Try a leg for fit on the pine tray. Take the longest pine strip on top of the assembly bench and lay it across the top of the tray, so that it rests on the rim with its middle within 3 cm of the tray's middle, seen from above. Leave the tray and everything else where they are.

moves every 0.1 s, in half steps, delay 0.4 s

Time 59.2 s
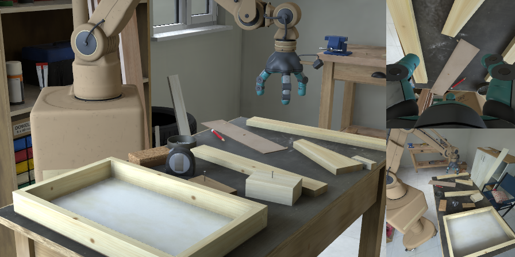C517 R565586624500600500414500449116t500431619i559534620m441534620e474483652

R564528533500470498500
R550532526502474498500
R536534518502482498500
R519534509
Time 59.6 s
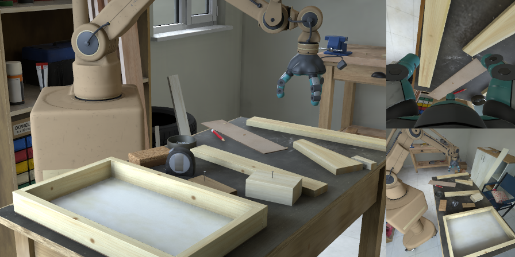C517 R582589633499600499431499428116t500431619i559534620m441534620e485493655

R507526505
R504514503
R502506500
hold
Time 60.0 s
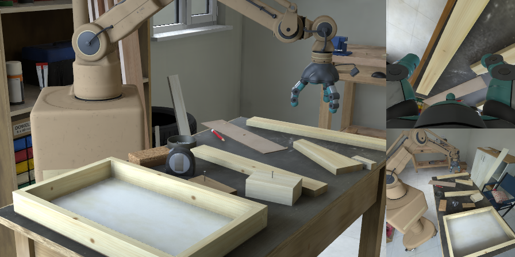C517 R593597638500600500444500417116t500431619i559534620m441534620e494503656

hold
hold
hold
R498518500t500503500i498499500m502499500
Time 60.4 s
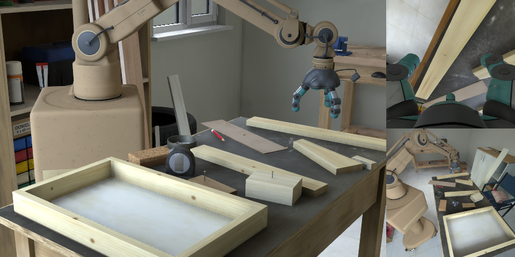C517 R594600638500600500443500417116t500431619i559534620m441534620e496506656

R498540500t500505500i496497500m504497500
R500552500t500505500
R500556500i496498501m504498501
R498550502t500512500i485491500m515491500
R498542500t500503500i498499500m502499500
R500532500t500505500i497498499m503498499
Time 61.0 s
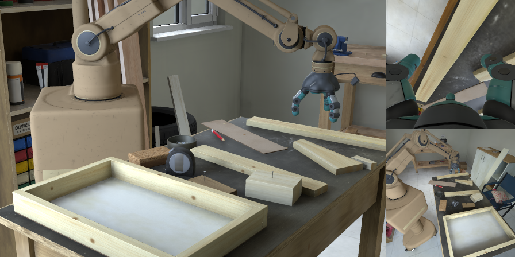C517 R593604638500600500443501418113t500433619i558533619m442533619e497507656

R500522500t500504500i498499499m502499499
R500510500t500508500i494497500m506497500
R498502500t500511500i491495500m509495500
Rt500509500
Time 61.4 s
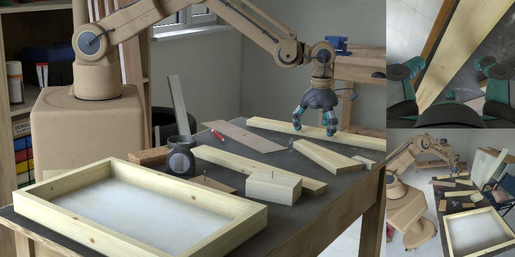C517 R593615638500600500443500418093t500442620i549528620m451528620e501513655

Rt500507499i491495499m509495499
Rt500513496i481489494m519489494
Rt500522492i472484486m528484486
Rt500524491i474485486m526485486
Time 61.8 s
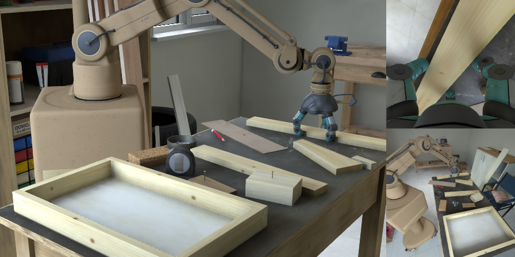C517 R593619638500600500443500418085t500447620i546526620m454526620e501515655

Rt500529489i475486485m525486485
Rt500529490i481489489m519489489
Rt500528492i484491492m515491492
Rt500527493i487492494m512493494
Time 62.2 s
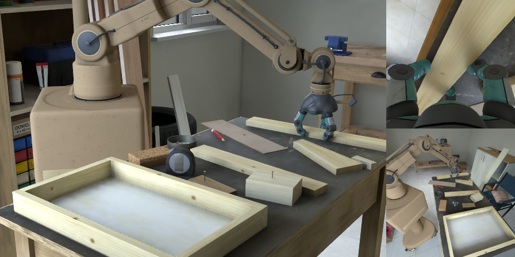C517 R593619638500600500443500418066t500450619i535520618m465520618e501515655

Rt500526493i489493494m511493494
Rt500524494i491494495m509494495
Rt500523495i493495496m507495496
Rt500522495i494495497m506495497
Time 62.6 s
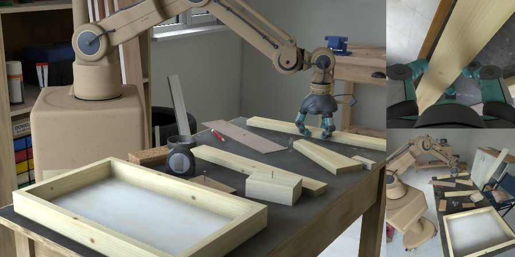C517 R593619638500600500443500418060t500447619i529517617m471517617e501515655

Ri495495497m505495497
Rt500521495i495495497m505495497
Rt500521496i495495498m505495498
Ri495495498m505495498
Ri495495497m505495497
R500490500i495494497m505494497
R500478500i496494497m504495497
R498460502i496494497m504494497
R498442502i496494497m504494497
R498434500i496494497m504494497
R498434500t500522495i495493497m505493497
R500452500i495493497m505493497
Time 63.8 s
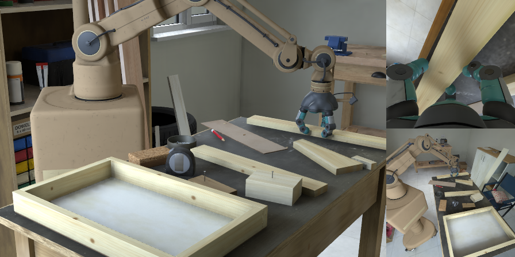C517 R594617638500600500443500418060t500447620i530517617m470517617e501514655

R500478500i494492497m506492497
R500494500i494492497m505492497
Ri495492497m505492497
Ri495492496m504492497
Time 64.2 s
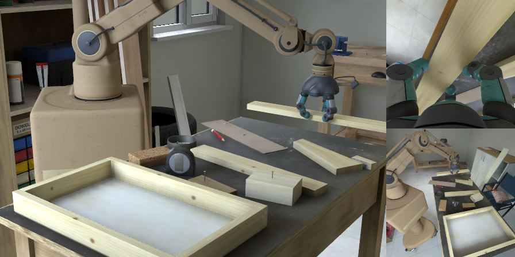C517 R593604639500600500443500418061t500447620i530517617m470517617e497507656

R494486497500504500500t500521495i496493497m503493497
R489466490500510500500i497493497m503493497
R476454476500516500500t500520496i497493498m502493498
R457454454500522500500i494496497m506496497
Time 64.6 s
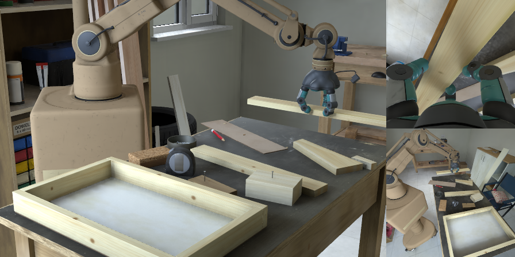C517 R593601639500600500443500418060t500447620i530517617m470517617e496506656

R442462436500526500500t500521496i493496497m507496497
R433476428500528500500t500522495i492496496
R429488424500530500500
R429494424500530500500
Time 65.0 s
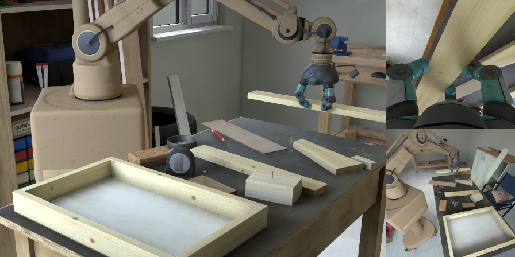C517 R591595636500600500438500422061t500447620i530517617m470517617e493502655

R428496421500530500500
R428498421500530500500
R427498423500530502500
R429498424500530502500
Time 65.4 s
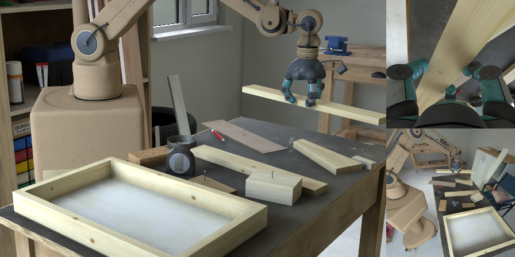C517 R577590621500600500422500437060t500447620i530517617m470517617e484492650

R429498424500530500500
R428496421500528500500
R428498421498528502500
R429498424498530502500
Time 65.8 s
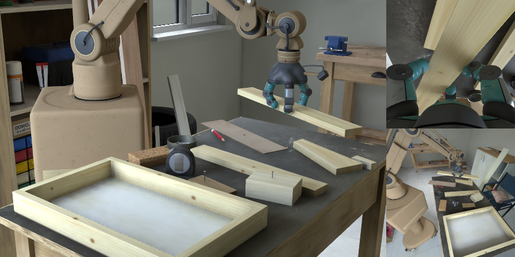C517 R561590603500600500410500457060t500447620i530517617m470517617e476487644

R429498424500530500500
R429498424500530500500
R427498423500530500500
R427498423500528500500
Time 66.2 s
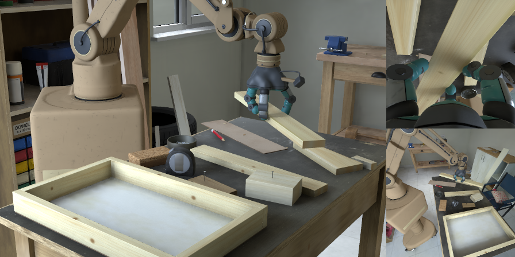C517 R545590586500600500402500478060t500447620i530517617m470517617e469485638

R429498424500528500500
R430498422498530502500
R428498421498530502500
R429496424500528500500
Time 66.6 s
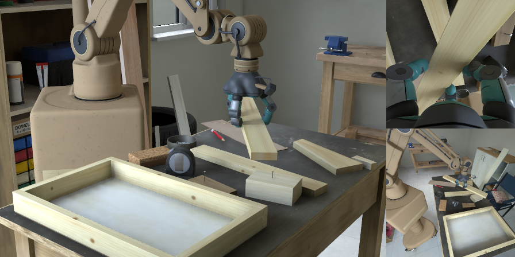C517 R529590569500600501400500502060t500447620i530517617m470517617e462484631

R429496424500528500500
R429498424498530500500
R429498424498530500500
R427498423500530500500
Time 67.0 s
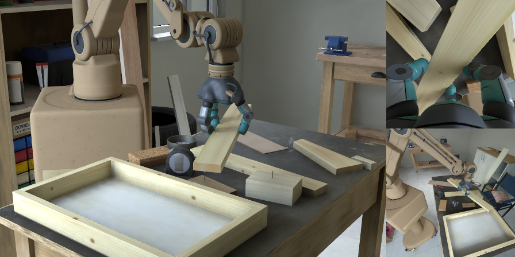C517 R513590552500600500403500524060t500447620i530517617m470517617e456485624

R427498423500530502500
R429498424498530502500
R431500426498528500500
R433504428500528500500
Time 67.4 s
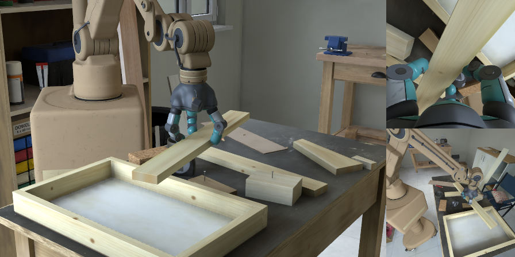C517 R497590534501600500411500546060t500447620i530517617m470517617e451488617

R438514433500526500500
R447526441498524500500
R458536457498516500500
R472544471
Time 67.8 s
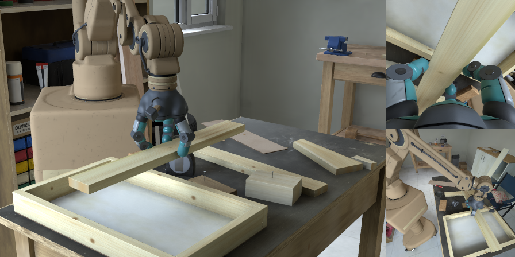C517 R482590517500600500424500565060t500447620i530517617m470517617e445493608

R486544484498502502500
R493540493
R498530500500500500500
R500520502
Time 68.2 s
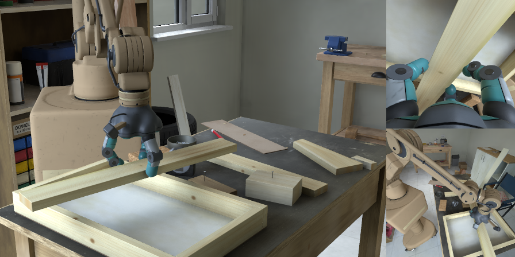C517 R469596504501600501436500577060t500447620i530517617m470517617e442501599

R500512502
hold
hold
hold
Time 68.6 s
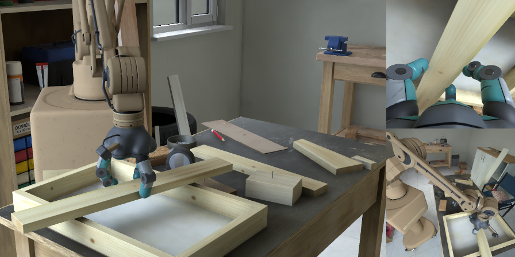C517 R467605502500600500437500578060t500447620i530517617m470517617e442507595

R500500500t500516497i495497497m505497497
Rt500506499i498499499m502499499
Rt500499500i501500500m499500500
hold
Ri501501500m499501500
Rt500501500i501501500m499501500
Rt500498500i503502500m497502500
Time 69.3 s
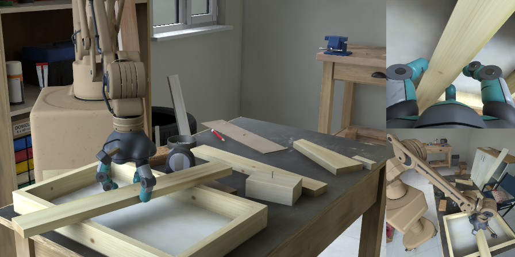C517 R467607502500600500437500578061t500446620i530517617m470517617e442507595

Rt500494500i510506501m490506501
Rt500491500i518510502m482510502
Rt500494500i517510502
Rt500499500i510506501m490506501
Rt500502500
Rt500503500
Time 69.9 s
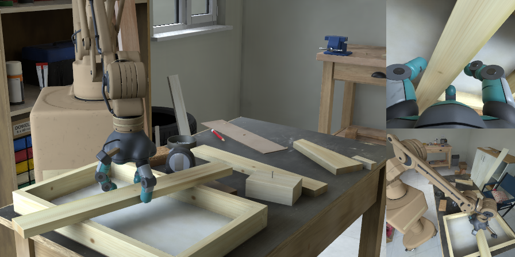C517 R467607502500600500437500578069t500442620i534519617m466519617e442508595

Rt500503500
Rt500503500
Rt500503500
R500496500t500499500i503502500m497502500
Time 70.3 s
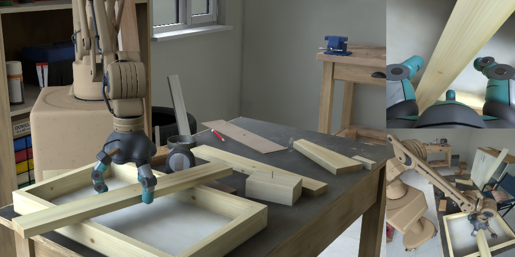C517 R467607502500600500437500578094t500439620i548528619m452528619e442508595

R500486500t500495500i506504500m494504500
R500472500t500491500i509505500m491505500
R500454502t500491500i509505500m491505500
R499440506t500495500
R495428515
R492422525t500499500m498501500
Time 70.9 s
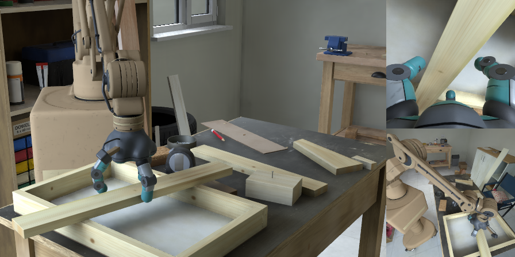C517 R467605502500600500437500578097t500440620i550529619m450529619e442507595

R485432544
R480448560
R480466564
R481480558
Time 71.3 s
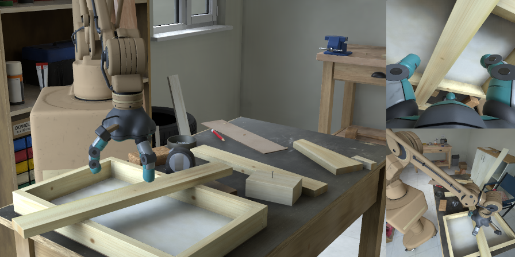C517 R467593504500600500437500578114t500432620i558534619m442534619e440500600

R484488548
R488492539
R492496523
hold
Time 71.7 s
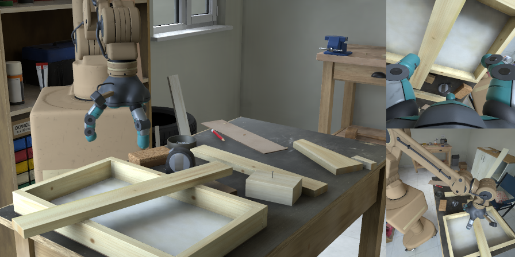C517 R463581515500600500437500578116t500431620i559534619m441534619e437487611

R500500500
hold
hold
hold
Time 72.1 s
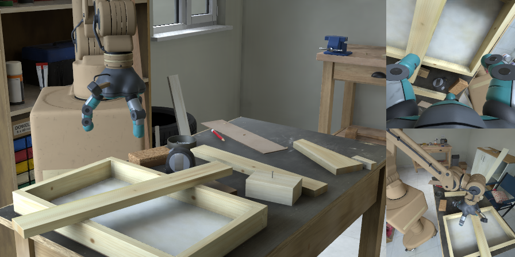C517 R460579524500600500437500578116t500431620i559534619m441534619e435482618

hold
hold
hold
hold
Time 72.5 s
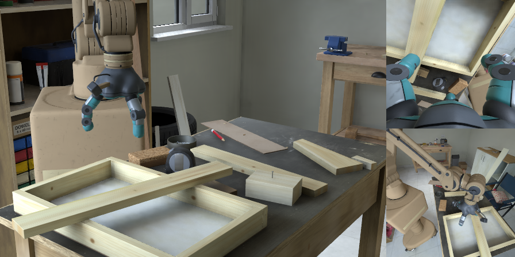C517 R460579524500600500437500578116t500431620i559534619m441534619e435482618

hold
hold
hold
hold
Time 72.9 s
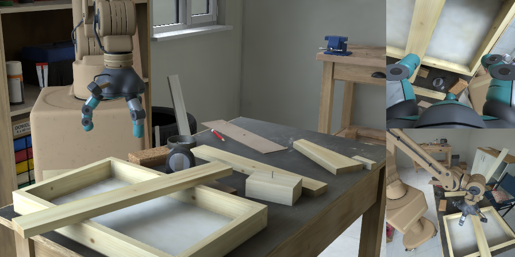C517 R460579524500600500437500578116t500431620i559534619m441534619e435482618

hold
hold
hold
hold
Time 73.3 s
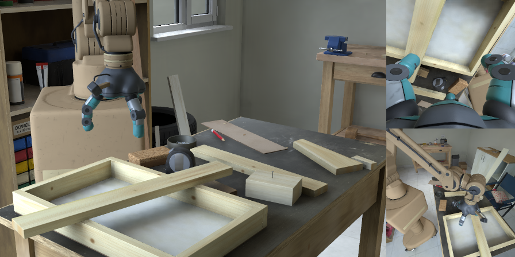C517 R460579524500600500437500578116t500431620i559534619m441534619e435482618

done
